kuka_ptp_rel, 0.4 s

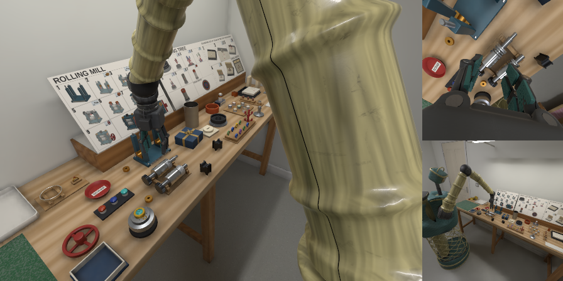R joints 151 -5 9 104 -1 -46 43, 721 -106 146, 0 0 -100, -53 -85 0, 52. Torso joints 554. Base. Head -26 35. Camera 129 -38 569, 73 -36 -58, -44 -90 0

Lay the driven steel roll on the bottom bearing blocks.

PTP_REL {A1 -2.68, A2 -3.64, A3 -2.78, A4 0.80, A5 6.02, A6 3.74, A7 10.37}
